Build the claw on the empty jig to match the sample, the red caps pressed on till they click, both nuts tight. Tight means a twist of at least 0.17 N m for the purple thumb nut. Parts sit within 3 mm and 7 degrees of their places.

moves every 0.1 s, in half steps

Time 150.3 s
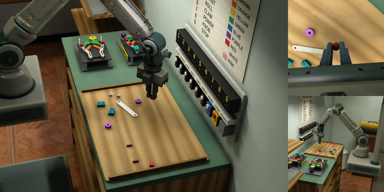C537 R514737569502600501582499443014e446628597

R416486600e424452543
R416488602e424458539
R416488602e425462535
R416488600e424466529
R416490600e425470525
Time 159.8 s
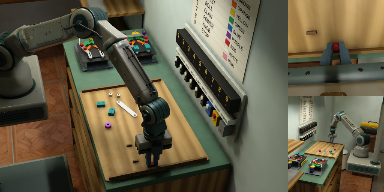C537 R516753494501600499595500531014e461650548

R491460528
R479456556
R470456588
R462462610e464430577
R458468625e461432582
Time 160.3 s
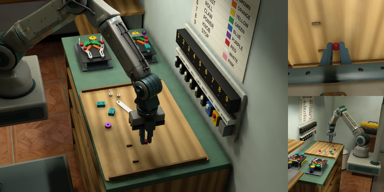C537 R509743514501600499595499531014e455636560

R457474627e457438578
R457478627e452444573
R457480627e449452570
R457480627e446456566
R456482625e446460562
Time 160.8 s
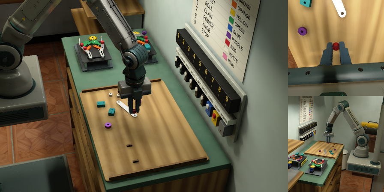C537 R498737548501600499595499531014e442621580

R457486627e445466558
R457486629e444470554
R455488627e444474550
R457488627e445478546
R457490627e449482543
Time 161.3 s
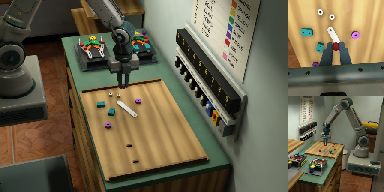C537 R488734581501600499595499531014e427613594

R457490627e451486543
R457490627e454490540
R457492627e458494540
R457492627e462496539
R457494627e464500541
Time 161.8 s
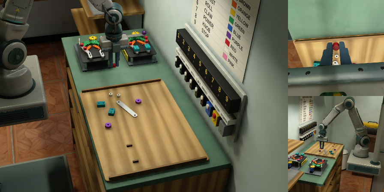C537 R477731615501600499595500531014e415611605

R457496627e469506542
R457498627e471510544
R459498629e474512547
R459500627e476516549
R461504616e480520550
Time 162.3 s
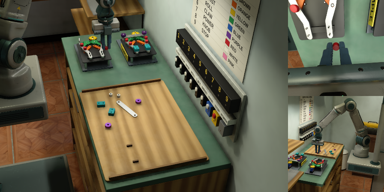C537 R466731649501600499595500531014e407613617

R465508601e483522545
R473512580e490520538
R481514556e497518529
R493518528e501512520
R497520509e504510513
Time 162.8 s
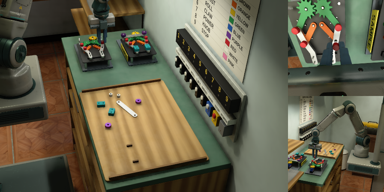C537 R461735664500600500595500531014e405618627

hold
R500504498
hold
R500500500
R500502500
R500506500
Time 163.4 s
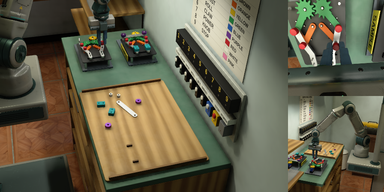C537 R461736664500600500595500531014e406619627

R500512500
R500514500
R500514500
R500516500
R500518500
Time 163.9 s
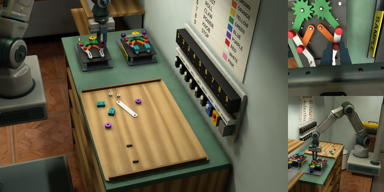C537 R461740664500600500595500531014e407620629

R500514500
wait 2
R500506500
R500504500
R500502500
R500502500500500500514
R500502500500500500507
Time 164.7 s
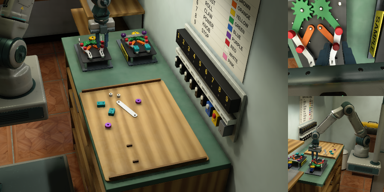C537 R461740665500600500595500531027e407620629

hold
hold
R500498500
R500490500
R502480498
R503470491
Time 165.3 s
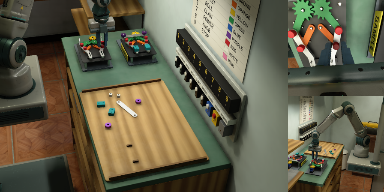C537 R461738664500600500595500531021e407620628

R503466481500502500500
R508470452500506500500
R515480420500510500504
R520490389500514500500e502474453
R523496372500516500505
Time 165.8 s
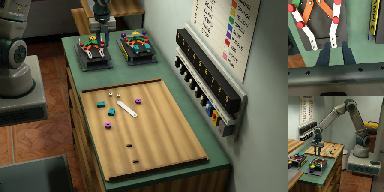C537 R463732649501600500597499525025e406613618

R522500366500518500500
R526502366500518500505
R524506366498518500500
R524510366498518500503e524494463
R524514366500518500500e529498467
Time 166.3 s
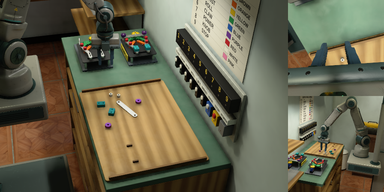C537 R469733613501600500600499508037e410609605

R524518368500516500500
R524520368498516500500
R524524368498518500500
R523528372500518500500
R522534381500516500500e563522465
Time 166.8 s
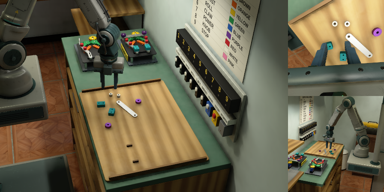C537 R475739579500600500600500493037e423611595

R518538404500512500500e560526471
R513542431500508500500
R506538462
R504530485498502498500
R500516500
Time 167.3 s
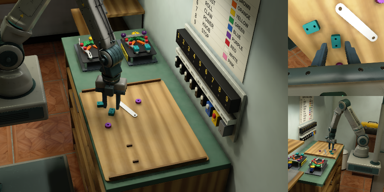C537 R478749563500600500599500486037e435617589

hold
hold
hold
hold
R500512500
R502524500
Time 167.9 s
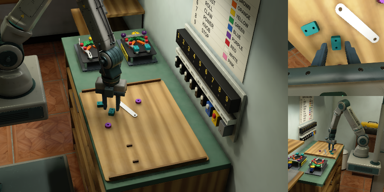C537 R478751563501600500599499486037e436618589

R502526500
R500520500
R498512500
hold
R500500500
R500498500500500500473
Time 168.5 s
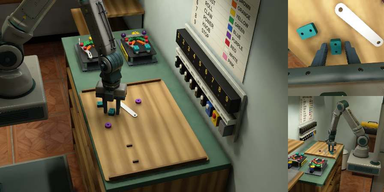C537 R478755563501600500599499486037e440620588

hold
R500500500
hold
hold
hold
R500488500
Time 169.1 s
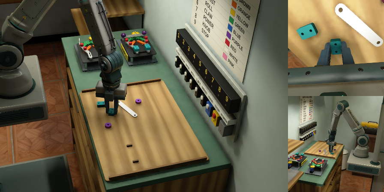C537 R478755563501600500599499486021e440620588

R499472504
R492454524500496500500
R482444550500492500500
R471442580500488500500
R461448602500484502500e417464538
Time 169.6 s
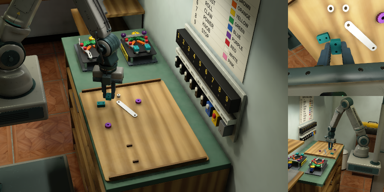C537 R474742575501600500600499493021e427613592

R458458613500482502500e421470536
R457466617500482500500e427476527
R457472617500482500500e434482519
R455474617500482500500e442486516
R455478619502482502500e452492516
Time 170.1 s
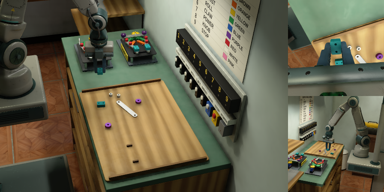C537 R462733606501600499600499509021e408607600

R455482619502482502500
R457486619500482500500
R457490619500482500500
R460496610502482500500
R464502599502484502500
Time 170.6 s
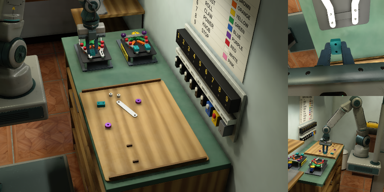C537 R452731637501600500597499525021e400607606

R473510578500488502500
R481518554500492500500e495514539
R489522528
R495520509
R500514500
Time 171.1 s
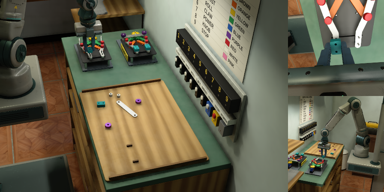C537 R448735647501600500595500530021e399610615

hold
hold
hold
R502502500
R502506500
R500510500
